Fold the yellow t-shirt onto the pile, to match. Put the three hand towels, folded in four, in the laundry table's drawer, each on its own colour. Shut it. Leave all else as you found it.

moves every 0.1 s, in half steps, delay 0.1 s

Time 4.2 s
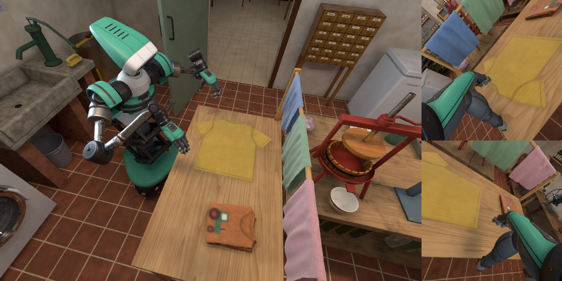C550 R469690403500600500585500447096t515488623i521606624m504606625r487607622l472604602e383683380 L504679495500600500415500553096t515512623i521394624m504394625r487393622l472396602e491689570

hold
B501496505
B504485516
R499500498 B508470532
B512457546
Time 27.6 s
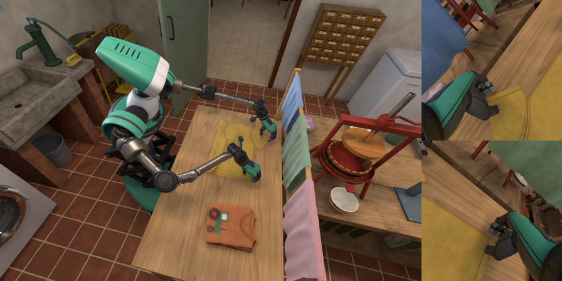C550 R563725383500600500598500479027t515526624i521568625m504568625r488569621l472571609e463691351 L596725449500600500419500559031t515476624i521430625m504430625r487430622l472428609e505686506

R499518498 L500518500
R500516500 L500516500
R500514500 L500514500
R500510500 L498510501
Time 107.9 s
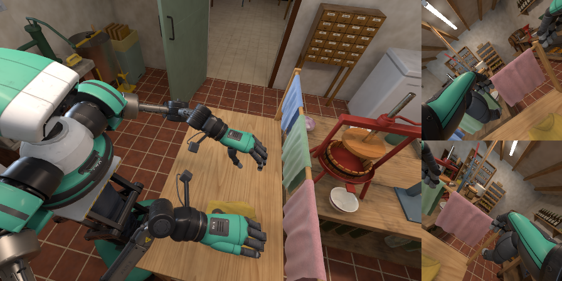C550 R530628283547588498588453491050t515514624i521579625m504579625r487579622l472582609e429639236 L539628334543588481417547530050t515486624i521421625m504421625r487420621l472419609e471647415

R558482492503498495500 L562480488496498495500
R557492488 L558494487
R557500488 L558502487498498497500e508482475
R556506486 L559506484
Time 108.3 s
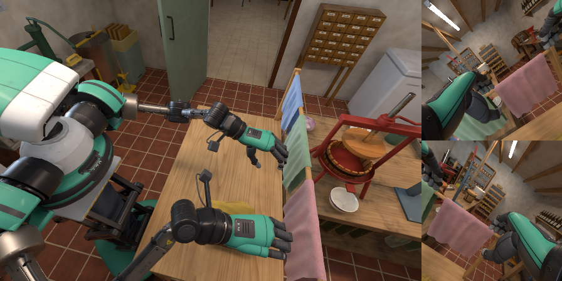C550 R542624281549587500587451491050t515514624i521579625m504579625r487579622l472582609e435636241 L552624331545587480417549528050t515486624i521421625m504421625r487420621l472419609e474643408

R557510485 L559510484
R558514487 L557512482
R560514488 L557514482
R557516488 L556514483
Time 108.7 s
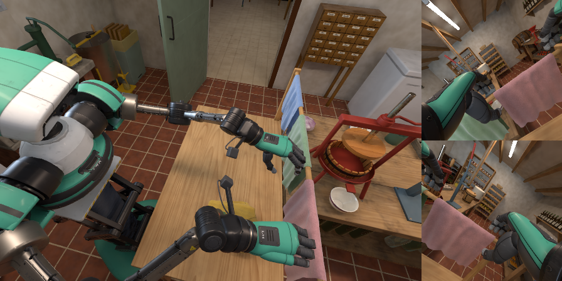C550 R554625279549587500587451491050t515514624i521579625m504579625r487579622l472582609e440634247 L565626328545587479417549527050t515486624i521421625m504421625r487420621l472419609e475639401

R554514488 L553516483
R548514490 L547514485
R544514491 L540512486
R535510493 L532508489
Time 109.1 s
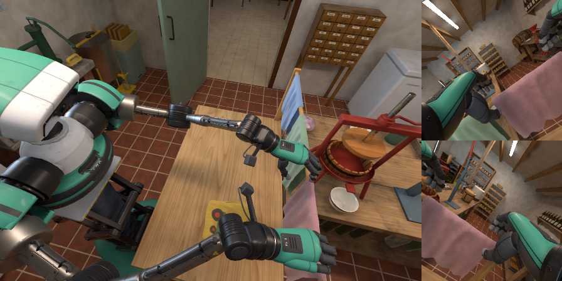C550 R564628277549587501587451491050t515514624i521579625m504579625r487579622l472582609e445631255 L574628325545587479417549527050t515486624i521421625m504421625r487420621l472419609e476634393

R526508494 L524508491
R515504496 L515504496
hold
R499498498
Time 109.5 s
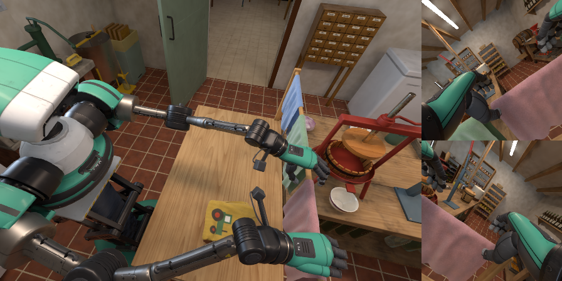C550 R571630275549587500587451491050t515514624i521579625m504579625r487579622l472582609e448629260 L581630323545587479418550527050t515486624i521421625m504421625r487420621l472419609e476631388

hold
hold
hold
R505508496 L504508499
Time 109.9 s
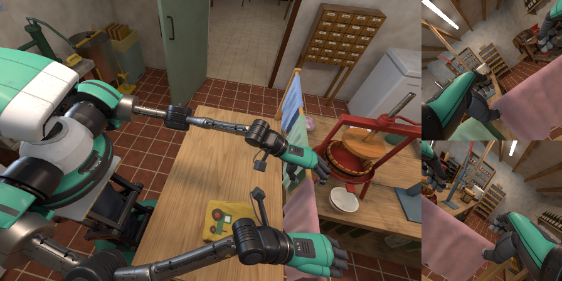C550 R571630275550587500586451491050t515514624i521579625m504579625r487579622l472582609e447629260 L581630323546586479418550527050t515486624i521421625m504421625r487420621l472419609e476631388

R508516494 L509516498
R512524493 L513524494
R515526490 L516528495
R517528492 L518530493
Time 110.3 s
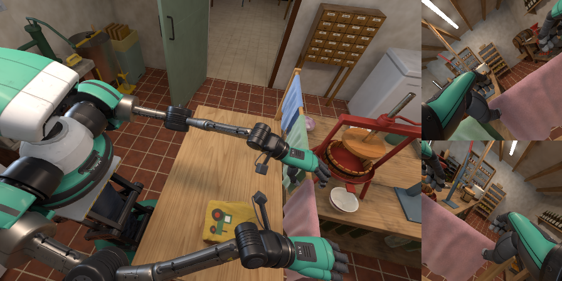C550 R573634274550587500586451491050t515514624i521579625m504579625r487579622l472582609e448629261 L583634322546586479418550527050t515486624i521421625m504421625r487420621l472419609e476631386

R515526490 L516528495
R512522493 L513522497
R511516494499500498500 L509516498
R505510496 L506508498
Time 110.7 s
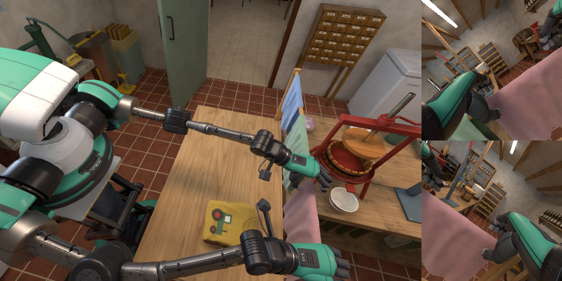C550 R576639272550587500586451491050t515514624i521579625m504579625r487579622l472582609e449630264 L586639321546587479418550527050t515486624i521421625m504421625r487420621l472419609e475631382

L502502499
hold
hold
Rt500504501i500498501m500497500r500497500l500497500 Lt500496500i500502500m500503500r500503500l500503500
Rt500506501i500495501m500495500r500495500l500495500 Lt500494500i500505500m500505500r500505500l500505500
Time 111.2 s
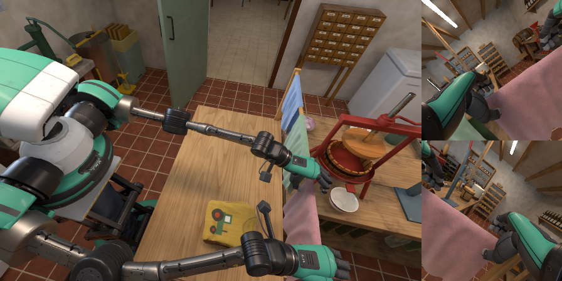C550 R576640271550587500586450491050t515514624i521579625m504579625r487579622l472582609e449630264 L587640321546586479418550527050t515486624i521421625m504421625r487420621l472419609e475630381

Rt500505500i500495500m500495500r500495500l500495500 Lm500505500l500505500
Rt500505500i500494500m500495500r500495500l500495500 Lt500496500i500504500m500505500r500505500l500505500
Rt500505500i500493500m500495500r500495500l500495500 Lt500497500i500504500m500505500r500505500l500505500
Rm500495500r500495500l500495500 Lt500497500i500504500m500505500r500505500l500505500
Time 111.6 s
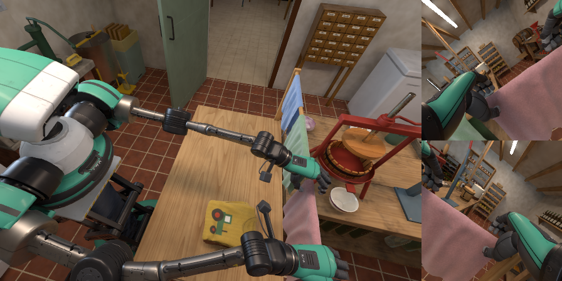C550 R576640271550587500586450491038t515520625i521574626m504574625r487574622l472576609e449630264 L587640321546586479418550527039t515480624i521425625m504426625r487425621l472424609e475630381

Rt500505500i500493500m500495500r500495500l500495500 Lt500497500i500504500m500505500r500505500l500505500
Rt500505500i500493500m500495500r500495500l500495500 Lt500497500i500504500m500505500r500505500l500505500
Rt500505500i500493500m500495500r500495500l500495500 Lt500497500i500504500m500505500r500505500l500505500
Rt500505500i500493500m500495500r500495500l500495500 Lt500496500i500504500m500505500r500505500l501505500
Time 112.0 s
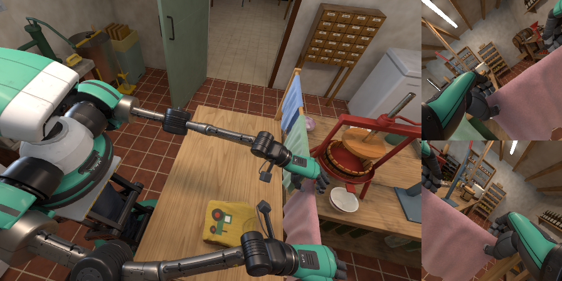C550 R576640271550587500586450491027t515525625i521566626m504568625r487568622l472570609e449630264 L587640321546586479418550527031t515477624i521430625m504432625r487431621l472430609e475630381

Rt500505500i500493500m500495500r500495500l500495500 Lt500496500i500504500m500505500r500505500l501505500
Rt500506500i500491499m500495500r500495500l500495500 Lt500496500i500504500m500505500r500505500l500505500
Rt499508499i500495498m500494499r500495500l500495500 Lt500496500i500504500m500506500r500505500l500505500
Rt499504499m500494500r500495500l500495500 Lt500496500i500504500m500506499r500505500l500505500
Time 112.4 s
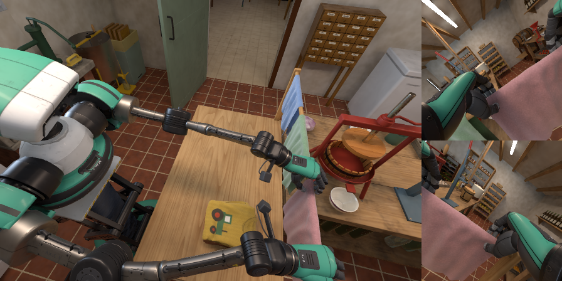C550 R576640271550586500586450491019t516528625i522562627m504562626r487561622l472563609e449630264 L587640321546586479418550527021t515472624i521435625m504438626r487438621l473437609e475630381

Rm500494499r500495500l500495500 Lt500496500i500505500m500507499r500505500l500505500
Rt500509498i499493499m500498499r500493500l501494500 Lt500495500i500505500m500503499r500506500l500505500
Rt501514497i499491498m500498498 Lt500493500i500506500r500506499l500505500
Ri499491498r501496498 Lt500498499i499507499l500505500
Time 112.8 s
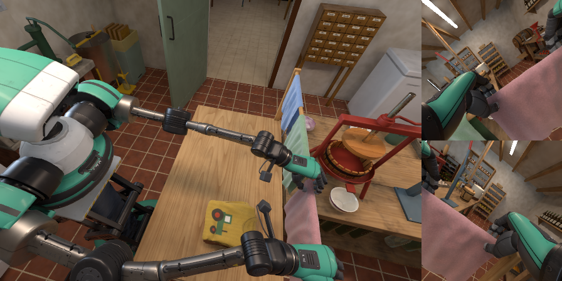C550 R576639272550586500586450491018t515528626i522561626m504560627r487558623l472557609e449630264 L587639321546586479418550527018t515472625i522438626m504440627r487441623l472443609e475630381

Rr501494498l500499500 Lt500493498i499505498m500505498r501504498l500501500
Rm500497499 Lt501488497i499508498m500507498r501505498l500501500
Rr501495498 Li500508498
Rr501494498 Lr501504499
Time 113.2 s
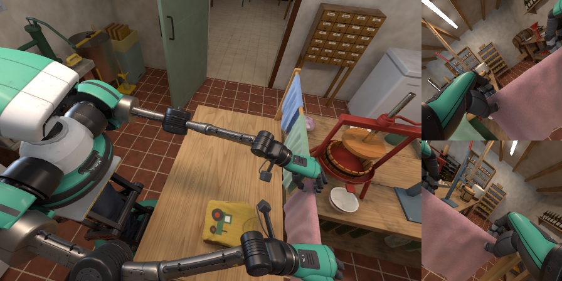C550 R576639272550586500586450491017t515529626i521561627m504561626r486558623l473554609e449630264 L587639320546586479418550527017t515472625i521438626m504440627r487442623l472447609e475630381

Lt501488497
Rr501495498
Rr501494498
R500502500i500490497 L498504501
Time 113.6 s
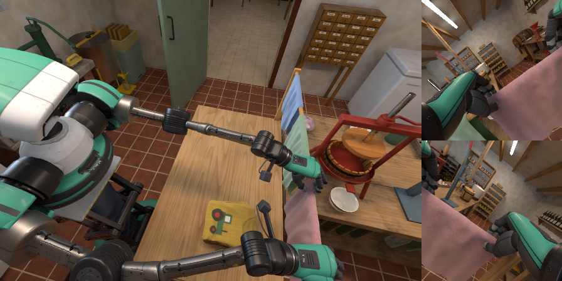C550 R576639272550586500586450491017t516529626i521561627m504560626r487559623l472554609e449630264 L587639321546586479418551527017t515471625i522438627m504440627r487441623l472447609e475630381

R497500500t500513497 L498502501
L497500500
R496498501 L496498501
R493494501 L494496502r500504498
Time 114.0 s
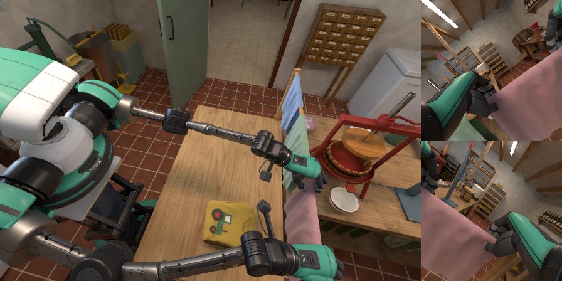C550 R576639271550586500586450491017t516529626i522561627m504560626r487559624l472554609e449630264 L587639321546586479418550527016t515471625i522439627m504440627r487442623l472447609e475630381

R493492501 L493494503
R491490502 L491492502
R490488503 L490490503
R490488503 L490486503
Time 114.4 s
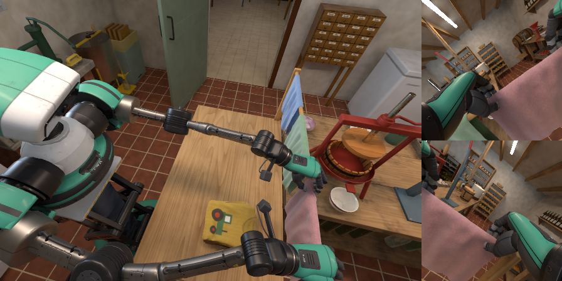C550 R576639271550587500586450491016t516529626i522561627m504560626r487558624l472554609e449630263 L587639321546586479418550527016t515471625i522439627m504440627r487442623l472447609e475631382

R491490502l500499500 L490488503r501503499
R496494501m500498499 L496494501
R500496500 L499496498m500503499
R500494500t500504499 L497494500
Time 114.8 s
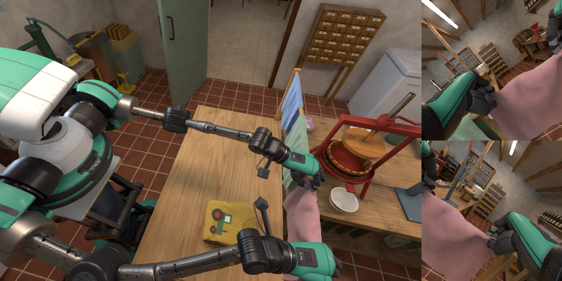C550 R574636272550587500586450491002t516539624i521554625m504558625r487553622l472553609e448630262 L585636321546586479418550527002t516461623i521444625m504444625r488445621l472447609e475631383

R496492501r500499500 L496492501
R493492501
R494494499i499497499 L497494502t500497499
R497496500 L496496501
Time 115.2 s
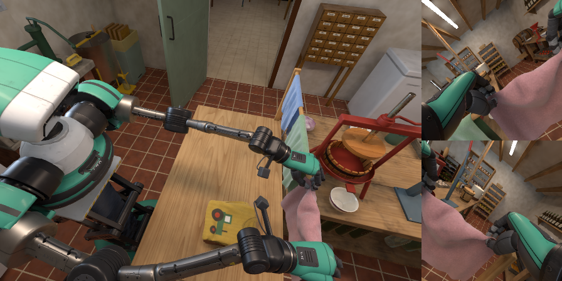C550 R574635272550587500586450491002t516539624i521554625m504557624r487552622l472553609e448630261 L585635321546586479418550527000t516461623i521445625m504446625r488445621l472447609e475631384

R498496501r500499500 L498496501t500498500
Ri500496499 Lm500501499
Lt500498500i500502499l500501500
Rt500504499
